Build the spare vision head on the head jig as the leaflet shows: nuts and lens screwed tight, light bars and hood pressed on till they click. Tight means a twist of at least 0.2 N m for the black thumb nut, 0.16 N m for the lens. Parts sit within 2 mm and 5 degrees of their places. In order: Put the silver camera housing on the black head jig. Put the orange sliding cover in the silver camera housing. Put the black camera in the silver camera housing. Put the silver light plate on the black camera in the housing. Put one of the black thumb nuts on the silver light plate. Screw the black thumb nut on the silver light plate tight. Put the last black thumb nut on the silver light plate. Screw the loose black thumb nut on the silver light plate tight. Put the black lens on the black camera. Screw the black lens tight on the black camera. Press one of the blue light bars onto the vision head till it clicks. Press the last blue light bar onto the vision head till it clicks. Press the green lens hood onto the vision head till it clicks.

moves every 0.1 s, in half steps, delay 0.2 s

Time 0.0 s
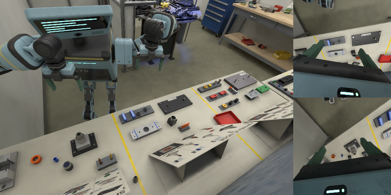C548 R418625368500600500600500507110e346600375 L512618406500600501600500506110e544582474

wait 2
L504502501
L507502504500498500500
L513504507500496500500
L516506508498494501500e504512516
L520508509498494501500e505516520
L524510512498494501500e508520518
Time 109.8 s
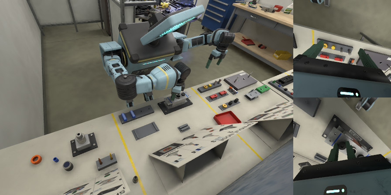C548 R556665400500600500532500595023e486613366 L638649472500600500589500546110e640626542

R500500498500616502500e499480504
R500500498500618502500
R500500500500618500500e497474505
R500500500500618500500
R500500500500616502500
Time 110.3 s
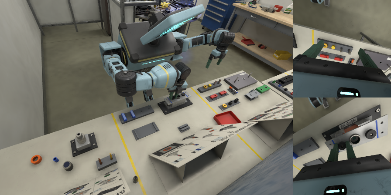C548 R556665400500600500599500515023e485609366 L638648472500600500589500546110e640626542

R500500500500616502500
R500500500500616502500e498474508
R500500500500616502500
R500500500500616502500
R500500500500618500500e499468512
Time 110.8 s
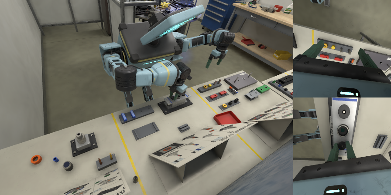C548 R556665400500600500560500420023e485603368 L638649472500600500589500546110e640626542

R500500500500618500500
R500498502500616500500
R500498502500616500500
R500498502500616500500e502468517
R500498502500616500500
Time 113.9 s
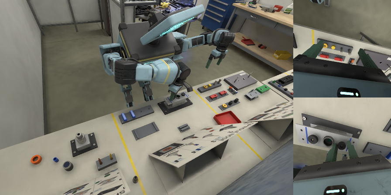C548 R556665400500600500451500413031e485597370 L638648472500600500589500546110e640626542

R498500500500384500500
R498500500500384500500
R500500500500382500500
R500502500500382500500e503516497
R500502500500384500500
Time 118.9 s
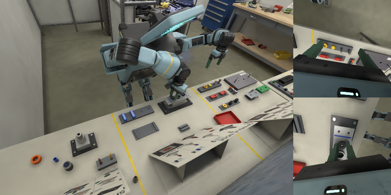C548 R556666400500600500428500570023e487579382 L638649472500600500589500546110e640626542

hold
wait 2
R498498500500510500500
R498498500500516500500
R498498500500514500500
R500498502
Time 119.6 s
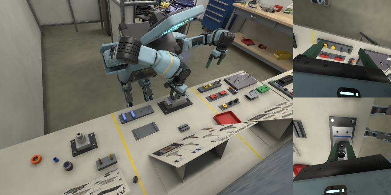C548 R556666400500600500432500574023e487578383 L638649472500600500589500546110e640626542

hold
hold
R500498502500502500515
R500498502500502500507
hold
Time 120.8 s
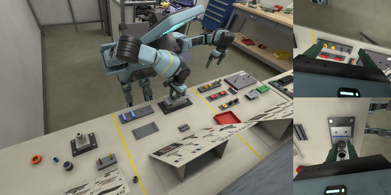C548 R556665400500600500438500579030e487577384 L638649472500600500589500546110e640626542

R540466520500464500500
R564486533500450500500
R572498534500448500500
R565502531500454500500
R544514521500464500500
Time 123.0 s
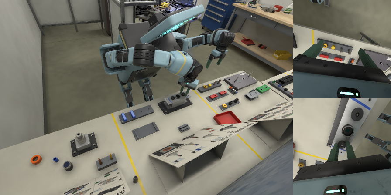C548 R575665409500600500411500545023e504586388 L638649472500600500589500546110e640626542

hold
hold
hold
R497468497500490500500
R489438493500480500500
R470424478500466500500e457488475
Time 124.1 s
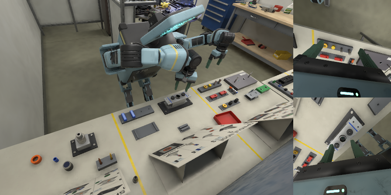C548 R563647400501600500401501510052e490583381 L638649472500600500589500546110e640626542

R413498437500452500500
R413502437500450500500
R413502435500450502500
R413500435500452502500e411522484
R413500437500452502500
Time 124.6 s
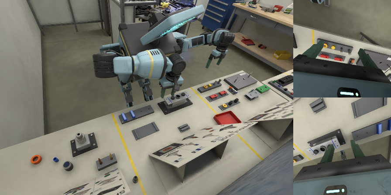C548 R541645385501600500405501469052e465588369 L638649472500600500589500546110e640626542

R413500437500450500500
R415502437502450500500
R413500435500450502500
R413500435500450502500e421528509
R415500437500452500500e426526515
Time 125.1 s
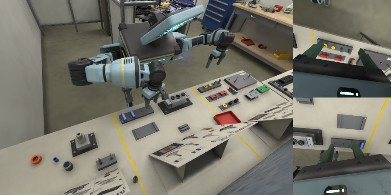C548 R516645365500600500432500427052e440597366 L638649472500600500589500546110e640626542

R413500437500452500500e432528516
R413500435500450500500e438528517
R415500435500450500500
R413502437500450502500
R415500437500450500500
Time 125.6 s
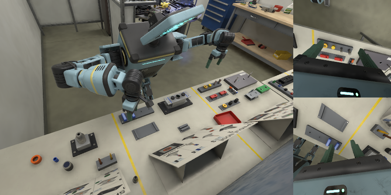C548 R492645348500600500472500404052e421605370 L638648472500600500589500546110e640626542

R413500435500450500500
R413502437500452500500
R415500437500452500500e473510516
R415500435498450500500e480502514
R415500435498450501500
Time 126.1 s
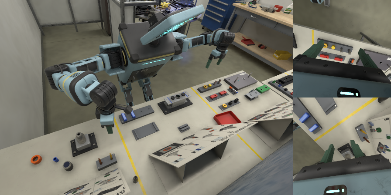C548 R468645330501600501517500402052e409612374 L638649472500600500589500546110e640626542

R413502437500450502500
R415504437500450500500
R417510438500450500500
R419520438498450500500
R424540440498450500500
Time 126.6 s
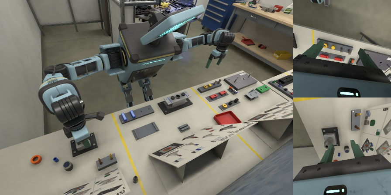C548 R445646313500600501560500420052e406613376 L638649472500600500589500546110e640626542

R431558446498450500500
R450574461498452501500
R466582473498456501500
R483572485500464502500
R494554492500474500500e500512500
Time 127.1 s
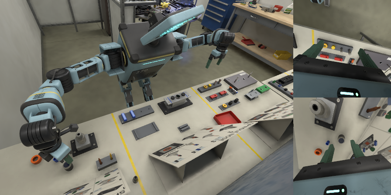C548 R427660300500600500589500454052e408617374 L638649472500600500589500546110e640626542

R500530498498486500500
R500512500498494500500
hold
hold
hold
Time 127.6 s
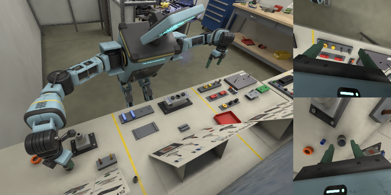C548 R425670298500600500595500470052e408621374 L638649472500600500589500546110e639626542

hold
R499522498
R497542497
R496544499
R498532500
R500518500
hold
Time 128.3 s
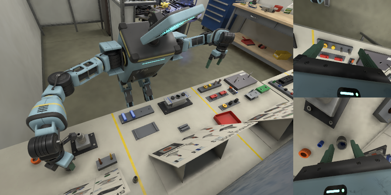C548 R425677298500600500595500470052e408623374 L638649472500600500589500546110e639626542

hold
R500500500500500500460
R500500500500500500460
R500500500500500500460
R500500500500500500463
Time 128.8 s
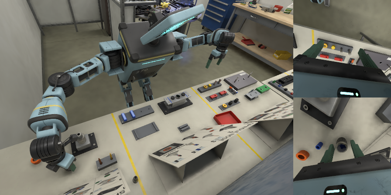C548 R425679298500600500595500470044e408624374 L638649472500600500589500546110e639626542

hold
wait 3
R503464503500492500500
R509428506500482500500
R523408516500476500500
R536410528500474500500
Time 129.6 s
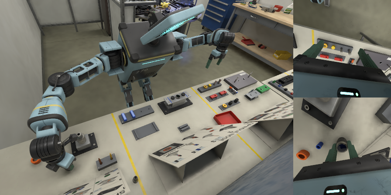C548 R425677298500600500596500472032e408623374 L638649472500600500589500546110e639626542

R554422540500472500500
R567438552502470500500e491478510
R578460559502470500500e491484510
R583474562502472500500e494492507
R585486565500472498500e498498501
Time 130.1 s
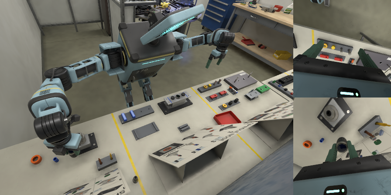C548 R437655307500600499600500497032e405617376 L638649472500600500589500546110e639626542

R587492565500472498500e502496499
R587496565502472499500e510492494
R589496565502472500500
R589496565500470500500
R589496565500470498500
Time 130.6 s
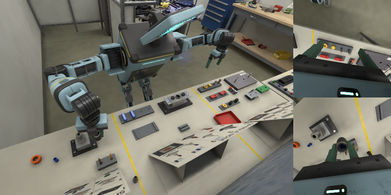C548 R459651324500600499597500523032e405615377 L638648472500600500589500546110e640626542

R589496565502472499500
R587496565502472500500e540478479
R589496565500472500500
R587494565500470498500
R587494565502470499500
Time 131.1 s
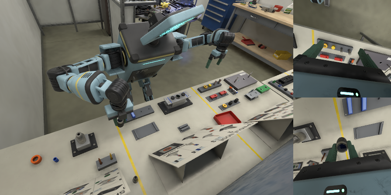C548 R483650342499600500587501548032e413611372 L638648472500600500589500546110e640626542

R587496565502472500500e564480477
R589496565500472500500e571478479
R587494565500472498500e575480482
R587494565500472498500e580480485
R585496563500470500500e587480489
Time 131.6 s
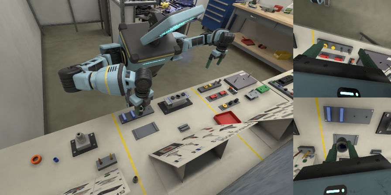C548 R507648360499600500571501570032e430606366 L638649472500600500589500546110e640626542

R585494565500470500500e588482493
R587494565500472498500e593484499
R587494565500472498500e596488503
R587496565500472500500e598488510
R587496565500472500500e599490517
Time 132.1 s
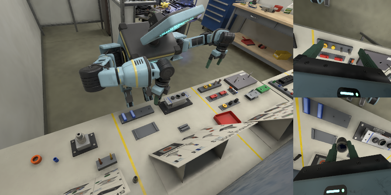C548 R530647378500600500550500587032e454601363 L638648472500600500589500546110e640626542

R587498563500472498500e595488524
R585502565500470498500
R583510564500472500500
R571524553500474500500
R556536541500478498500
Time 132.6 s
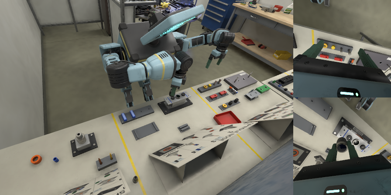C548 R553647396500600500524500597032e481598368 L638648472500600500589500546110e640626542

R530538522500486498500
R509530506
R500518500
hold
hold
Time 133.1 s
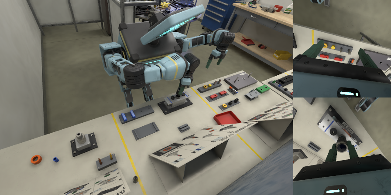C548 R565655405500600500508500600032e495603372 L638649472500600500589500546110e640626542

hold
hold
R500506498
R502514499
R502518500
R502514500
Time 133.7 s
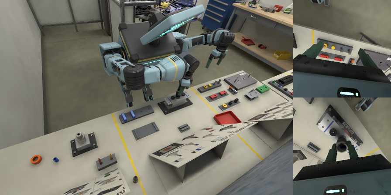C548 R565657405500600500509500600032e495604372 L638649472500600500589500546110e640626542

R500508500500500498500
hold
hold
R500504500500546500500e497486503
R500504500500594500500
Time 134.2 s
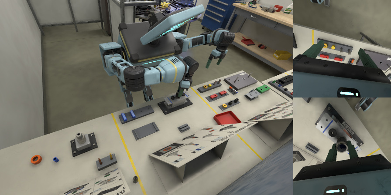C548 R566659405501600500509500600032e495605372 L638649472500600500589500546110e640626542

R500504500500612500500
R498504500500612500500e496476507
R498504500500614500500
R500504500500614500500
R500502502498614500500e497470512
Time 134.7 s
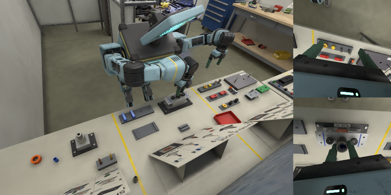C548 R566659404501600500581499559032e494601373 L638649472500600500589500546110e640626542

R500502502498614500500
R500502502500614500500e499470514
R500502502500614500500
R500502502500612500500e500468518
R500502502500612500500
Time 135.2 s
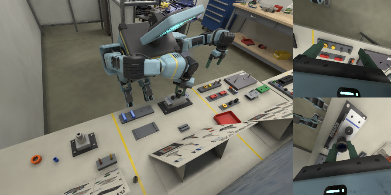C548 R565659404500600499591499458032e493593376 L638648472500600500589500546110e640626542

R501502502500612500500
R501502502500614500500e504466526
R501502502500614500500
R501502502500612500500
R501502502500612500500e504466532
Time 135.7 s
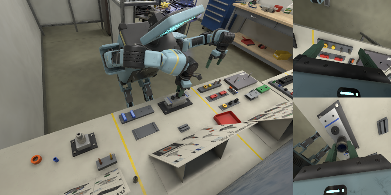C548 R565659404500600499508499400032e493585382 L638648472500600500589500546110e640626542

R501502502500612500500
R503502503500612500500
R503502503500612500500
R503502503500612500500e510466544
R501502502500612500500
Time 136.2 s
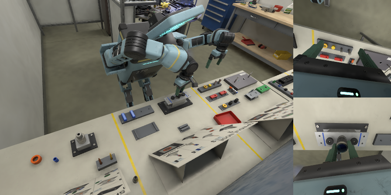C548 R565659405499600499418499443032e495576390 L638648472500600500589500546110e640627542

R501502502500606500500e504484524
R501500502500600500500e501500502
R501500502502598500500e500502498
R501500502502598500500e500500500
R501502502500580500514e499502496
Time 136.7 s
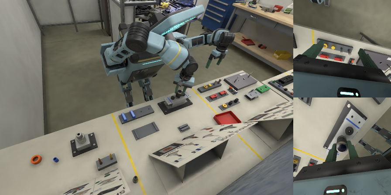C548 R565659405500600500408500538032e496570398 L638649472500600500589500546110e640626542

R500502502500542500508
R500500500
hold
hold
R500500500
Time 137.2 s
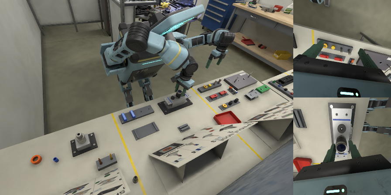C548 R566659405500600500435500576040e496570398 L638649472500600500589500546110e640626542

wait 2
R498500500502452500500e488544441
R498502500500402500500e483590395
R500502494500384498500e487590410
R499500496500384500500
R500500500500384500500
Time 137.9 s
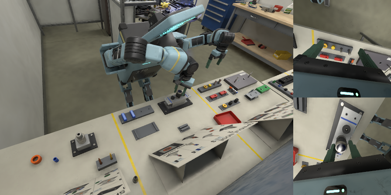C548 R565659405500600500407500538040e494579386 L638648472500600500589500546110e640626542

R500500500500384500500
R499500498500384500500
R499500498500384500500
R500502500500382500500
R500502500500384500500
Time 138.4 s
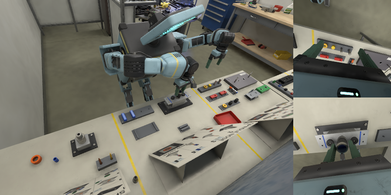C548 R565659405500600500424500435040e494592377 L638649472500600500589500546110e640626542

R500500500500384500500e499522489
R500500500500382500500
R500500500500382500500
R500500500500382500500
R500500498500384500500
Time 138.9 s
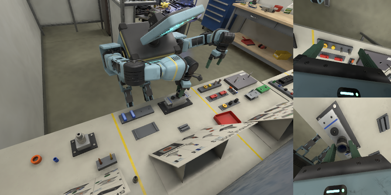C548 R565659405500600499523499403040e494600374 L638649472500600500589500546110e640626542

R500500498502386500500e501512496
R500500500502386500500e500500500
R500500500500390500500
R500500502500390500500
R500500500500386502500
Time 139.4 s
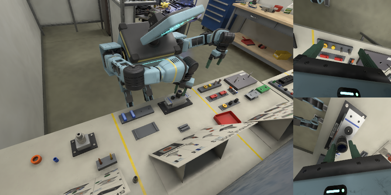C548 R565659404501600500596499474040e494604372 L638649472500600500589500546110e640626542

R502500500500384502500
R502502500500384500500e503518497
R500502500500382500500
R498500500500386500483
R500500500500422500500
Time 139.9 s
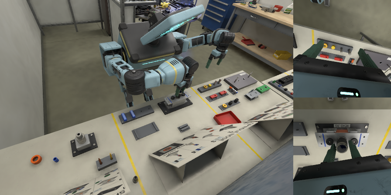C548 R566659405501600500569500572040e495610371 L638648472500600500589500546110e640626542

R500500500500468500500
hold
hold
hold
R500500500500548500500
R500500500500598500500e497480503
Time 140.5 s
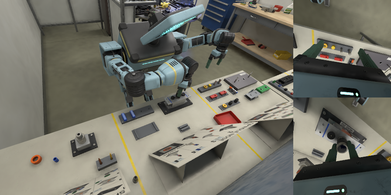C548 R565659405501600500530500595032e496613370 L638649472500600500589500546110e640626542

R500500500500616500500
R500500500500616500500
R500500500500616500500
R500500500500616500500e499476506
R500498500500616500500
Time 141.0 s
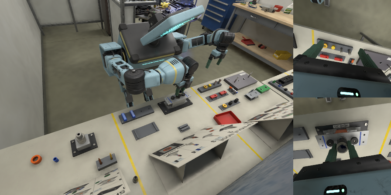C548 R565659405500600500583500555032e495609371 L638649472500600500589500546110e640627542

R500498500500616500500
R500498500500618500500
R500498500500618500500
R500498500498616500500e496470509
R500498500498616500500
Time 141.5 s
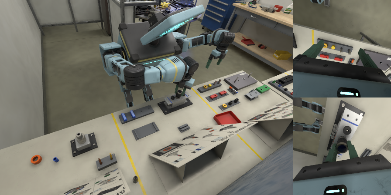C548 R565659405500600500582500443032e494603372 L638649472500600500589500546110e640626542

R500498500498616500500
R500498500500616500500e497470512
R502498500500618500500
R502498500498618500500
R500498500498616500500
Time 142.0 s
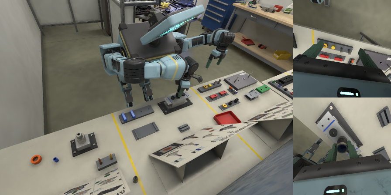C548 R565659405500600500488500401032e494596375 L638648472500600500589500546110e640626542

R500498500500616500500e497464520
R500498500500616500500
R502498500498616500500
R501498502498616500500
R500498502500618500500
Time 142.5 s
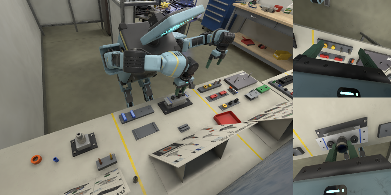C548 R565659404500600500406500466032e493588380 L638649472500600500589500546110e640626542

R500496502500616500500
R501496502500608500514
R501496502500568500508e504474526
hold
R499502498
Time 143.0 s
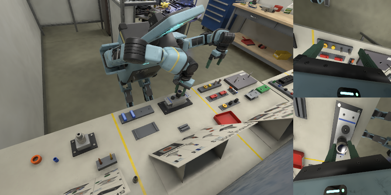C548 R565659405501600500419501558034e494579387 L638649472500600500589500546110e640626542

R499502498500500500500
hold
hold
R500500500500454500500
R500500500500408502500e498546458
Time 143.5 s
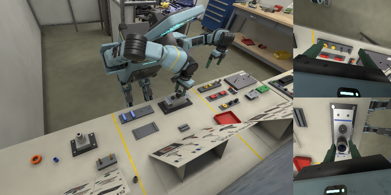C548 R565659404501600499432501574040e494577388 L638649472500600500589500546110e640626542

R500502498500390502500
R500502498500390500500
R500500500500390500500
R498500500500390500500
R500500498500388500500
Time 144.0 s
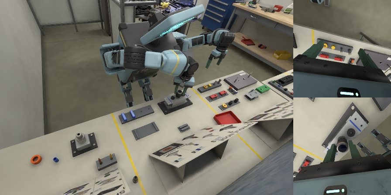C548 R565659405500600500400500508040e494586380 L638649472500600500589500546110e639626542

R500502500500388500500
R500502500500390500500
R500500500500390500500
R500500500500390500500e502520492
R500500500500388500500
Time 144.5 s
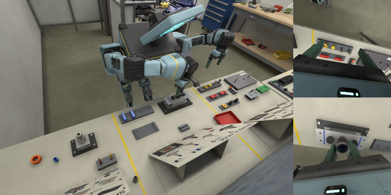C548 R565659405500600500435500424040e494595375 L638649472500600500589500546110e639626542

R500500500500388500500
R500500498500388500500
R500502500500390500500
R500502500500390500500
R500500500500392502500e502502500
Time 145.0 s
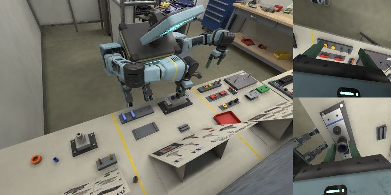C548 R565659405500600500542500409040e494602373 L638649472500600500589500546110e640626542

R500500500500394502500
R500500502500392500500
R498502500500390500500
R500500498500390500500e499514496
R500500500500390500500
